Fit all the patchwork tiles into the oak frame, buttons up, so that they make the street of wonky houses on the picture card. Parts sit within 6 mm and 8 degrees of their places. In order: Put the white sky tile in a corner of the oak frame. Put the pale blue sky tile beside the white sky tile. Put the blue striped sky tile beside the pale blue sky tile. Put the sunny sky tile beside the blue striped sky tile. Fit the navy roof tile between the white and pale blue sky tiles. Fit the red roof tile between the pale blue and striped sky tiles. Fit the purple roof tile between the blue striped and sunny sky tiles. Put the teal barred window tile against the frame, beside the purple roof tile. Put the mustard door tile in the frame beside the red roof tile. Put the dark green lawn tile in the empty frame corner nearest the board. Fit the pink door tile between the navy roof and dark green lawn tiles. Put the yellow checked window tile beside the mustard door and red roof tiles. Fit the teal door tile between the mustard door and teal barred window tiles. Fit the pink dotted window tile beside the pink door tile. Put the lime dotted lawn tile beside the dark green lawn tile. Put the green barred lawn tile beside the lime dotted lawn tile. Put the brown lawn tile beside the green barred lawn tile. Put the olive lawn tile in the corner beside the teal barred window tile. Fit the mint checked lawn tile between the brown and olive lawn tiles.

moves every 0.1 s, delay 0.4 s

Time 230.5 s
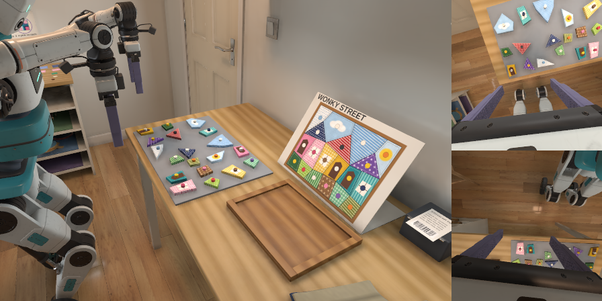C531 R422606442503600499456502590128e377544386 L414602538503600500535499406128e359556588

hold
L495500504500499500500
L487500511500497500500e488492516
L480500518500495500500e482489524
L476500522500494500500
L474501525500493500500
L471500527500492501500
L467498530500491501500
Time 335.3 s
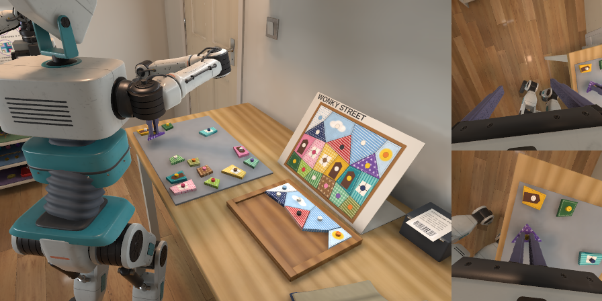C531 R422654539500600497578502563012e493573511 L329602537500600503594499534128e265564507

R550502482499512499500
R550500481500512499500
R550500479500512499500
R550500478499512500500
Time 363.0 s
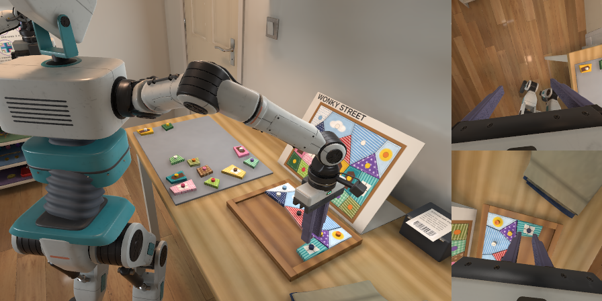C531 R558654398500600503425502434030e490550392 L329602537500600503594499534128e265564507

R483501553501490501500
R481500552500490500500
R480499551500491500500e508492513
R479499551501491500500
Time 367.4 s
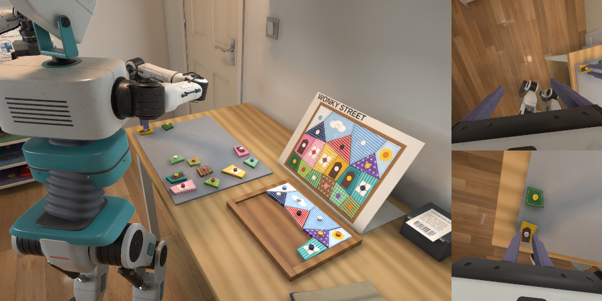C531 R409658563497600500559502420030e472599520 L329602537500600503594499534128e265564507

R500507500
hold
R500501500
hold
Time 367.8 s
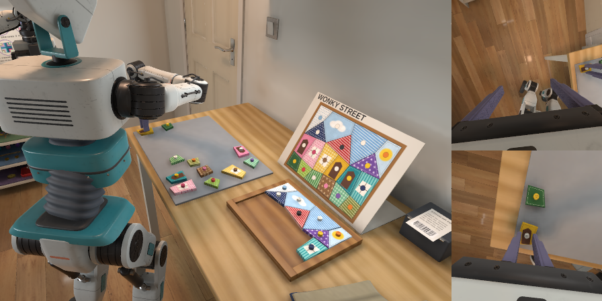C531 R409662563497600500559502419030e472601520 L329602537500600503594499534128e265564507

hold
R500499500
R501498500
hold
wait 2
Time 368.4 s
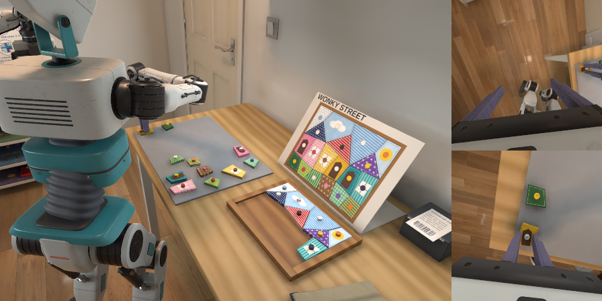C531 R409663563497600500559502419030e472601520 L329602537500600503594499534128e265564507

R500500500500500500470
hold
hold
hold
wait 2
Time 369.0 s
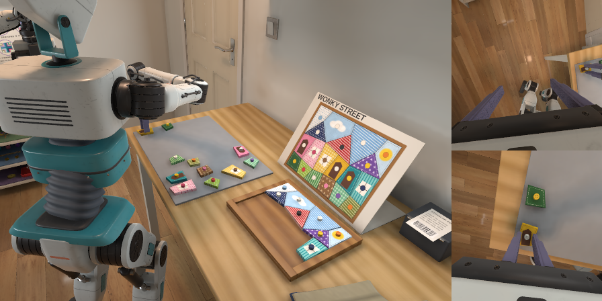C531 R409663563497600500559502420030e472601520 L329602537500600503594499534128e265564507

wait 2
R500493500
R500486499
R502482499
R505482499
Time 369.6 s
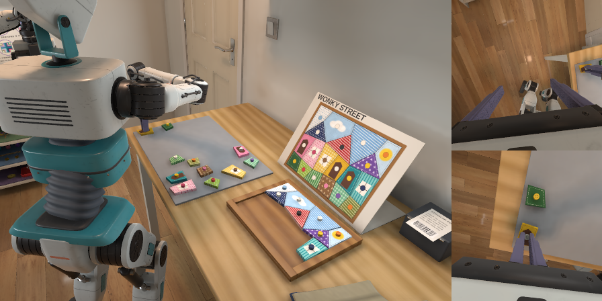C531 R409663563497600500559502420012e472601520 L329602537500600503594499534128e265564507

R514485498
R523490496
R533494492
R539497488
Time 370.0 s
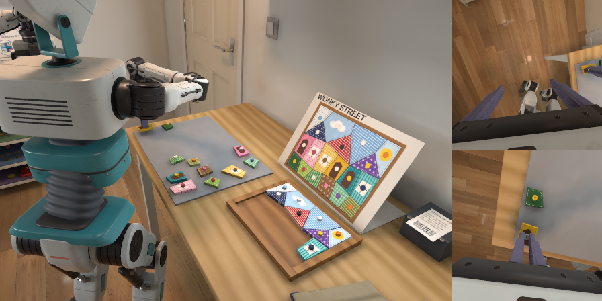C531 R410656563497600500559502420012e473599520 L329602537500600503594499534128e265564507

R544499483
R547499480
R549500478
R550500477499501499500
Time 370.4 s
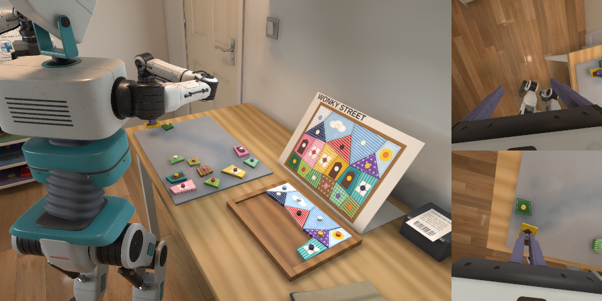C531 R421652560496600501559503420012e481597517 L329602537500600503594499534128e265564507

R551501477
R551502475
R549501474499500500500
R546499473
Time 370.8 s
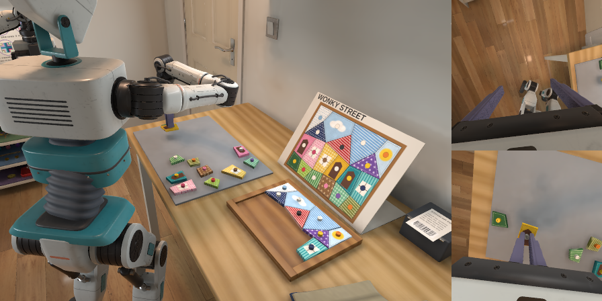C531 R442652552496600501559503419012e499597505 L329602537500600503594499534128e265564507

R544499471
R543500468
R542501465
R541500462
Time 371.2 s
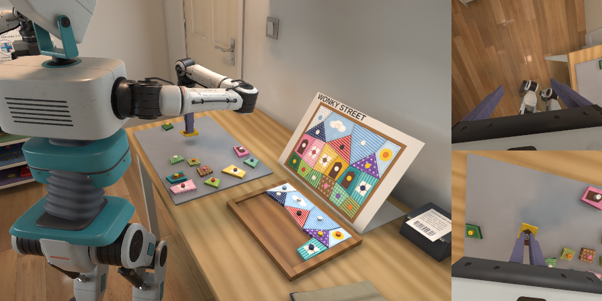C531 R467652539497600501559502419012e517594481 L329602537500600503594499534128e265564507

R541499462500501500500
R542499463
R541499462
R539499459
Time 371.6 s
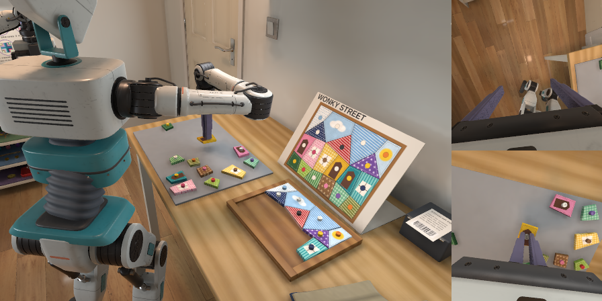C531 R486652524497600500559502419012e524587457 L329602537500600503594499534128e265564507

R537500457
R535501457e483480453
R533501456
R532500456
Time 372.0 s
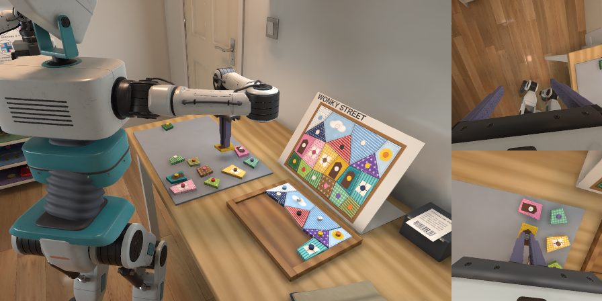C531 R502652509496600501558503419012e524579438 L329602537500600503594499534128e265564507

R530500454499501499500
R528500454
R528500453e475491470
R527500452e475495472
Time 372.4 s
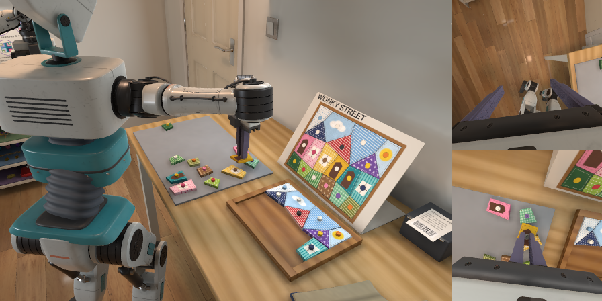C531 R517652490496600501558503419012e517569416 L329602537500600503594499534128e264563507

R523500450e474495475
R519500448e474495477
R517500448e474497479
R517500447e476498481
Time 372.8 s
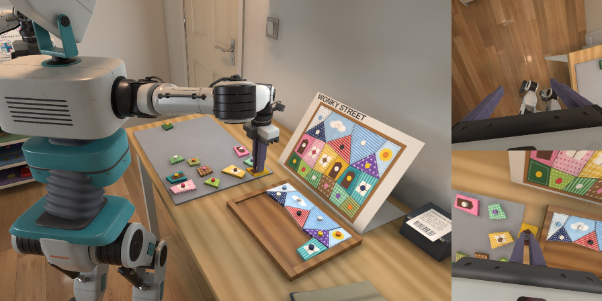C531 R530652470497600501557502418012e506562401 L329602537500600503594499534128e264564507

R516499446e477500483
R514499447e480498487
R511503452499500500500e488478501
R510506459e498461515
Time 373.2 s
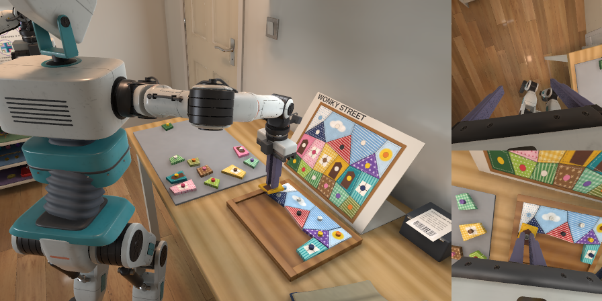C531 R539652444497600501557502418012e491561388 L329602537500600503594499534128e265564507

R508504467499501500500e502467516
R505502475e501481510
R503503484e500492505
R501504491e499499501
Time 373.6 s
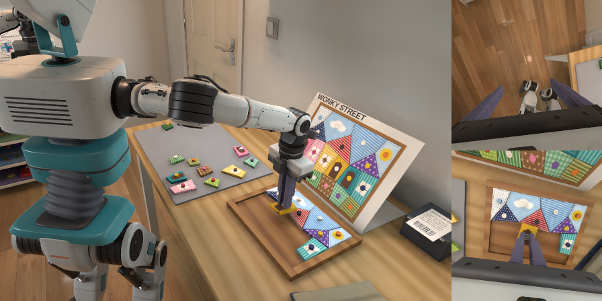C531 R545654423496600500557502418012e486552388 L329602537500600503594499534128e264564507

R500504497e500501500
R500504499e501501500
R500505500
R499504501
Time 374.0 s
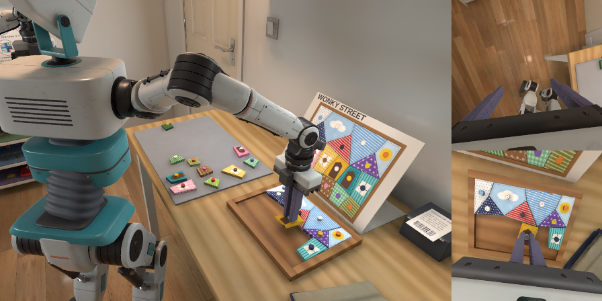C531 R546655415497600500556502418012e486548390 L329602537500600503594499534128e265564507

R499502501
hold
hold
R500501501
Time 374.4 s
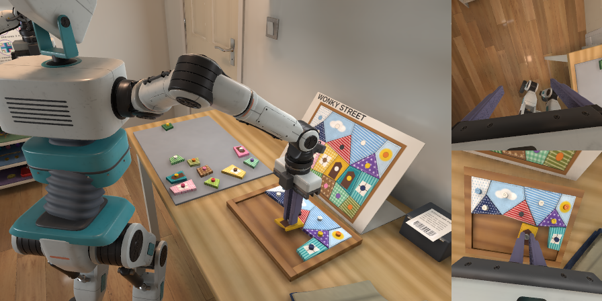C531 R546657415497600500556502417012e487548390 L329602537500600503594499534128e265564507

R501502501
hold
hold
hold
hold
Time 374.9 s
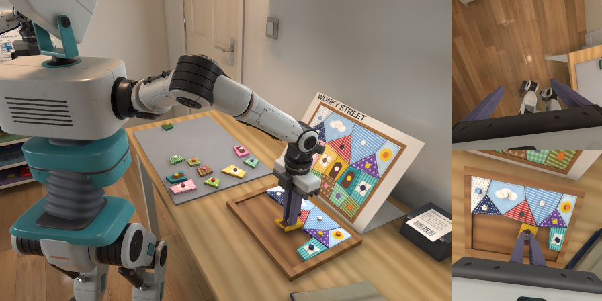C531 R546657415497600500557502418012e487549391 L329602537500600503594499534128e265564507

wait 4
R498501499
hold
R498501499
R499502500
R499503500
R500503500
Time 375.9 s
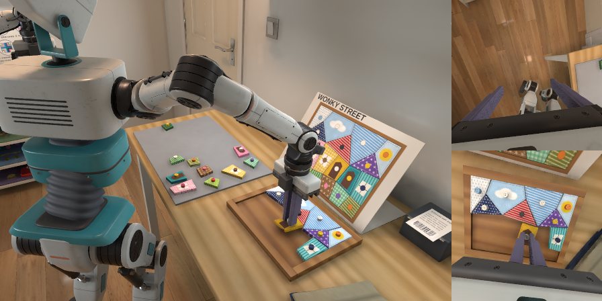C531 R546658415497600500556502418012e487549390 L329602537500600503594499534128e265564507

R500503500
R500503500
R500503500
R500503501
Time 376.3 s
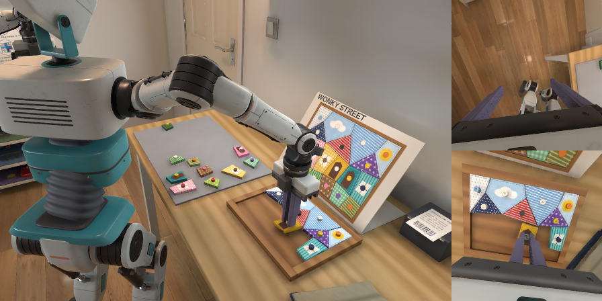C531 R545659415497600500556502417012e487549390 L329602537500600503594499534128e265564507

R501503501
hold
R500501499
R500502499
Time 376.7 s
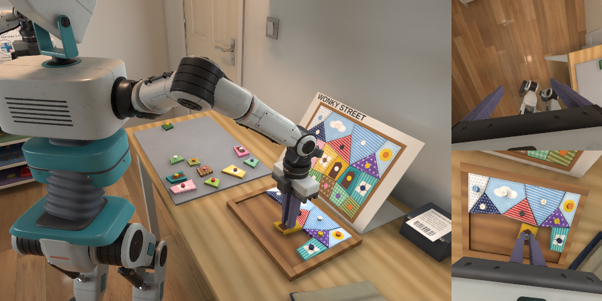C531 R545660415497600500556502417012e488549390 L329602537500600503594499534128e265564507

hold
hold
R500501500
R500501499
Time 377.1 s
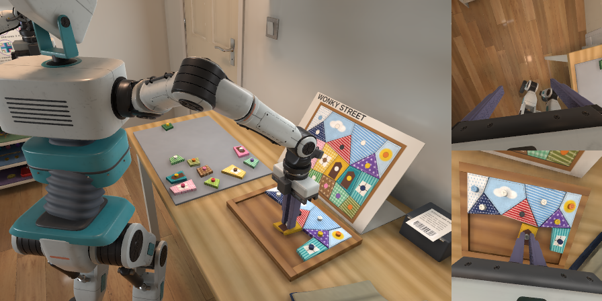C531 R545661415497600500556502417012e488550391 L329602537500600503594499534128e265564507

hold
hold
hold
hold
hold
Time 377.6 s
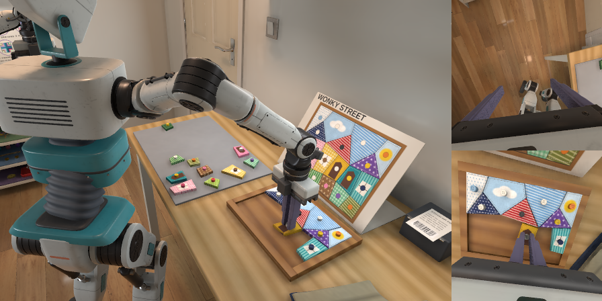C531 R545661415497600500557502418012e488550390 L329602537500600503594499534128e265564507

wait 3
R500500501
hold
R501500501
R501500501
R501500501
hold
hold
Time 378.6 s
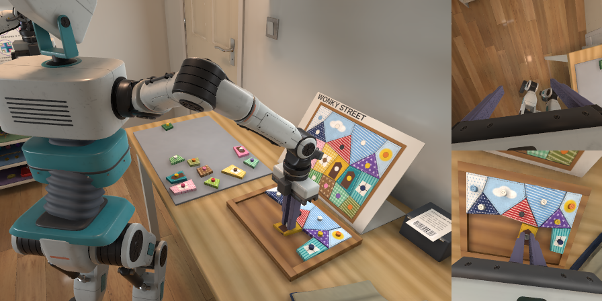C531 R545661415497600500556502417012e488550391 L329602537500600503594499534128e265564507

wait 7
R500500501500500500518
hold
hold
hold
hold
hold
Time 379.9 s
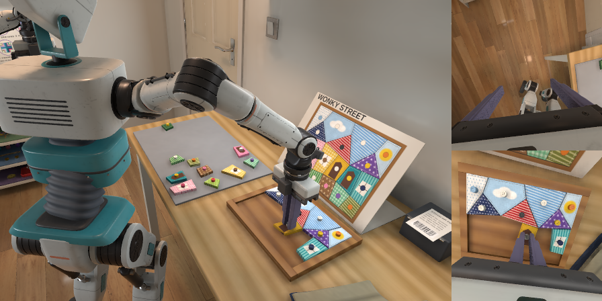C531 R546661415497600500556502417012e489550391 L329602537500600503594499534128e265564507

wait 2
R500494499
R500488500
R498485503
R497486507500499500500
R496490515501498500500
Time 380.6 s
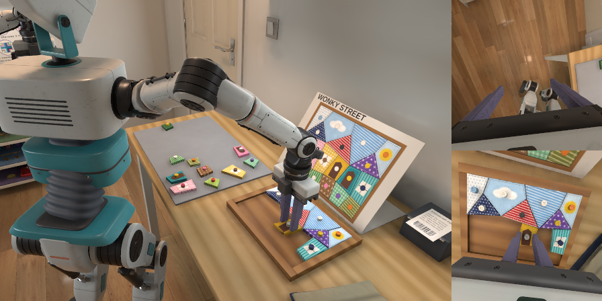C531 R546661415496600500557502418030e488550391 L329602537500600503594499534128e265564507

R494493524500497500500
R490496534500496500500
R487499541500496500500e508494509
R485501546500496500500
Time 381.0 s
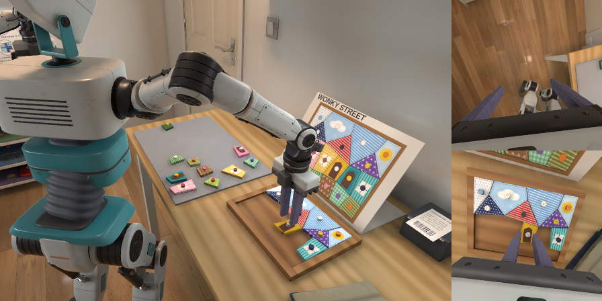C531 R545656417497600500557502418030e487547391 L329602537500600503594499534128e265564507

R484502549500496500500
R481501551501496501500
R479500551501496501500
R478501548501496500500e517501518
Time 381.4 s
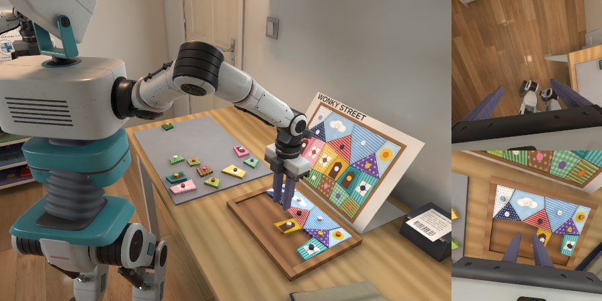C531 R540654433497600499562501421030e490543396 L329602537500600503594499534128e265564507

R477503547501496500500e519505518
R476503547500496500500e521506520
R475501548500496500500
R474499550501496500500
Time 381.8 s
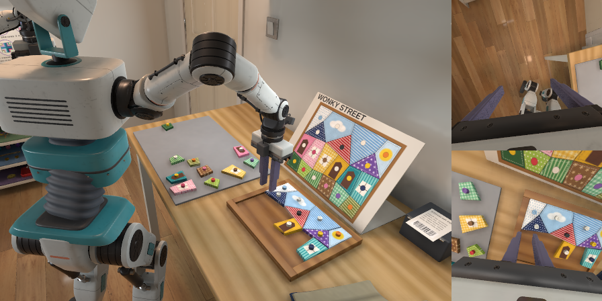C531 R531654455497600499567502425030e498541405 L329602537500600503594499534128e265564507

R473498550501496500500
R471499549501496501500
R469501548501496501500
R469500547500496500500
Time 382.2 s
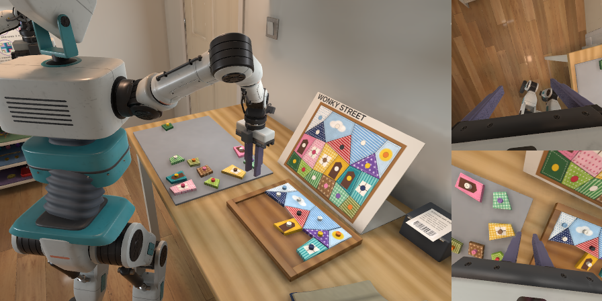C531 R521655474497600499571501429030e505543413 L329602537500600503594499534128e265564507

R470499545500496500500
R469499544501496500500
R468500543501496500500
R466500543500496500500e502583552
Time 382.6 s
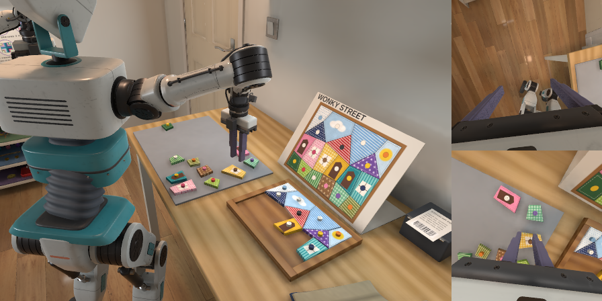C531 R508655495497600499575502434030e516553426 L329602537500600503594499534128e265564507

R465499544500496500500e490572559
R464498543501496500500e482553561
R463499541500496500500e481530557
R464499540500495500500e482509554
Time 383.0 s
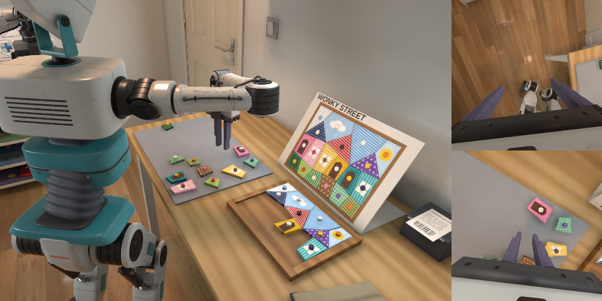C531 R493654517497600499579502439030e524590449 L329602537500600503594499534128e265564507

R465499540501496500500e483496549
R463501539501496500500e481491547
R460502539501496500500e477488546
R458501538501496500500e472493544
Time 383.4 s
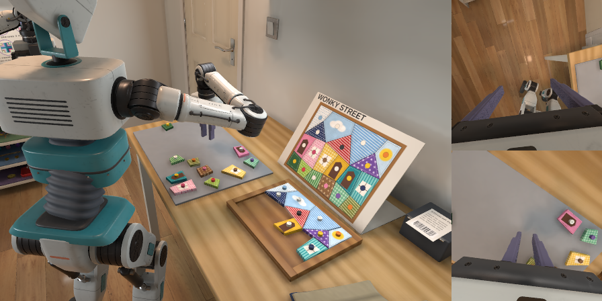C531 R479654533497600498582502443030e518605469 L329602537500600503594499534128e265564507

R457501536501496501500e467499541
R456502535501496501500
R456502534501496501500
R462502531501496501500
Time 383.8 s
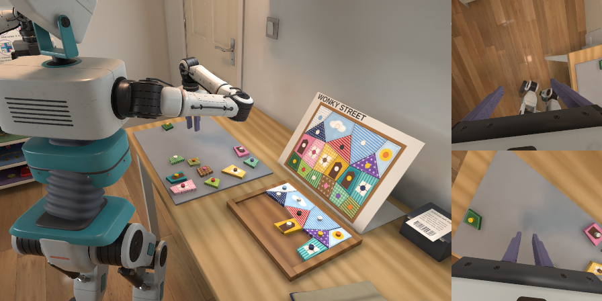C531 R462654550497600498586501448030e509602491 L329602537500600503594499534128e265564507

R469501526501496501500
R477502519501496500500
R483505512501497500500
R490509506501498501500
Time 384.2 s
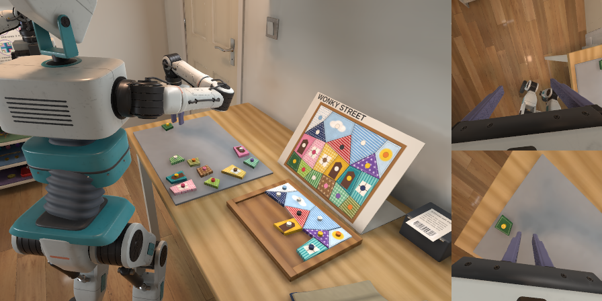C531 R443654566497600498589501454030e492601509 L329602537500600503594499534128e265564507

R496512502
R499514501
R499515500500499500500
R499512499
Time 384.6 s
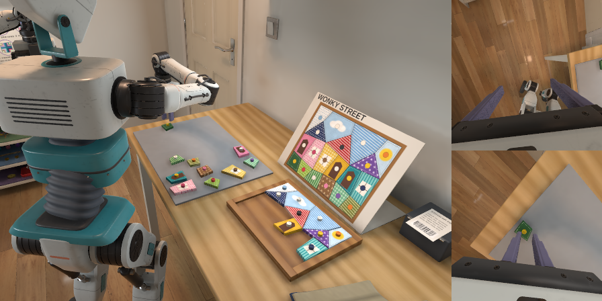C531 R431655574498600498591501459030e480601516 L329602537500600503594499534128e265564507

R500507500
R501503500
hold
R500500500
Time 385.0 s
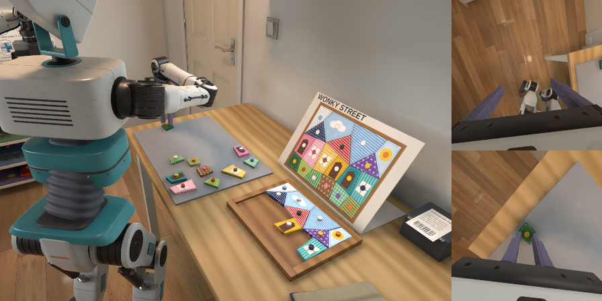C531 R430661575497600498592502460030e480603516 L329602537500600503594499534128e265564507

hold
R500500500500500500470
hold
hold
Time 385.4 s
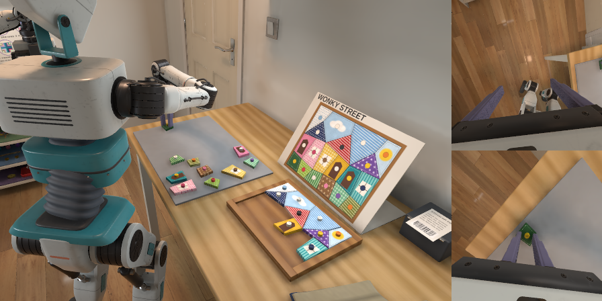C531 R430663575497600498592502460030e480604515 L329602537500600503594499534128e265564507

hold
hold
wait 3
R500494500
R501487500
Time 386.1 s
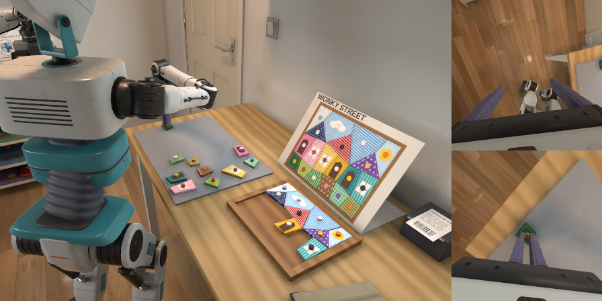C531 R430663575497600498592502460013e480604515 L329602537500600503594499534128e265564507

R501482500
R499481500
R499483500
R500486500
R500491500
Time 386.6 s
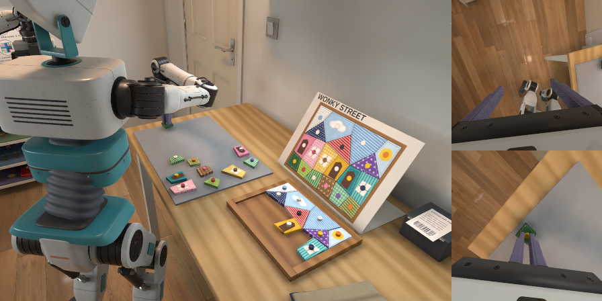C531 R431659575497600498592502460013e480602516 L329602537500600503594499534128e265564507

R500495500
hold
hold
hold
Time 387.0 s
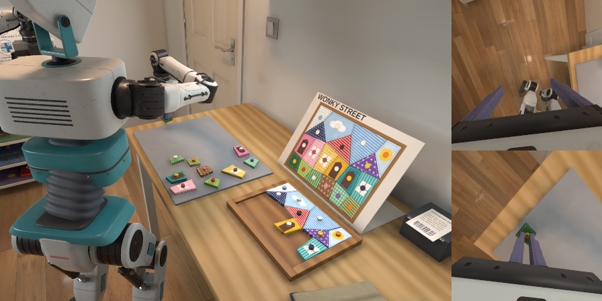C531 R430652575497600498592502460013e480599517 L329602537500600503594499534128e265564507

B500500497
B500500490
B500500479
R501500500 B500500467
L501500500 B500500456
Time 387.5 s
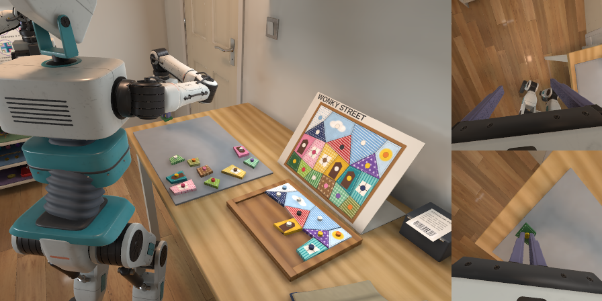C531 R430651575497600498592502460013e480598517 L329602537500600503594499534128e265564507

R501500500 B500500448
R501500500500501500500 L501500501 B500500440
B500500433
L501500500 B500500428
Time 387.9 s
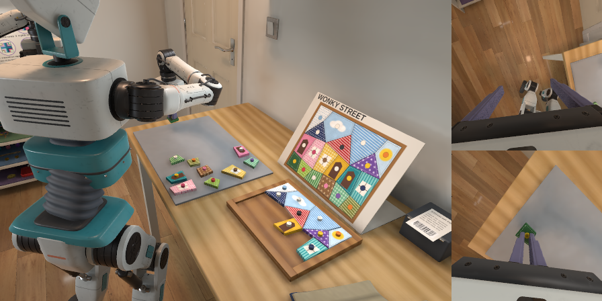C531 R440651571497600498588502453013e484598511 L337602541500600503596499526128e269564514

B500500425
R500500499 B500500423
B500500423
B500500425
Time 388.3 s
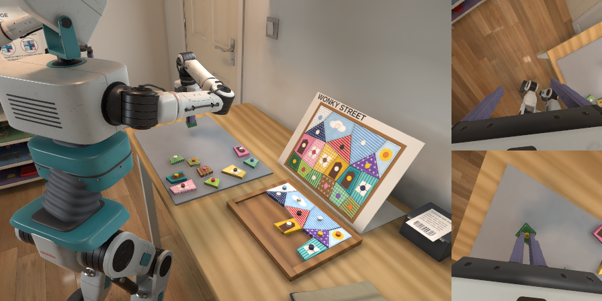C531 R464651558497600499577502437013e495598492 L356602549501600503600499507128e283564535

R500500500 B500500429
B500500434
B500500440
B500500448
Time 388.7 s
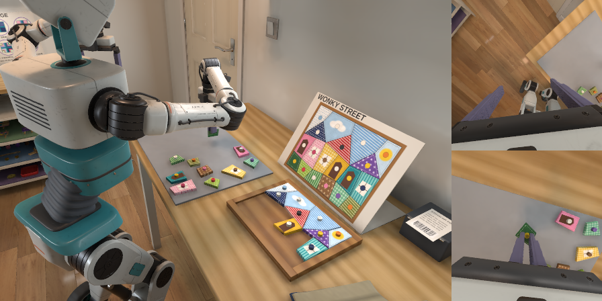C531 R491651533497600500558502419013e504598458 L385602553501600503598499481128e314564560

B500500458
R499500501 L499500500 B500500468
B500500478
R500500501 B500500489
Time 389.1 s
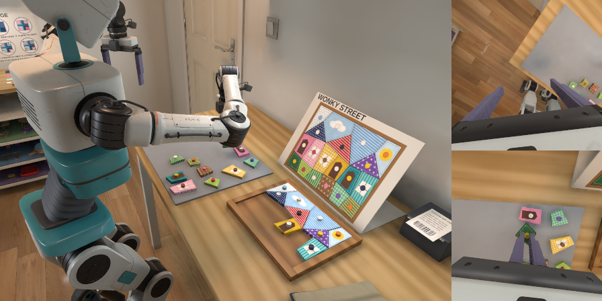C531 R505651512497600501542502409013e504598436 L405602551502600502593499463128e336564572

R500500501 L499500501
hold
hold
hold
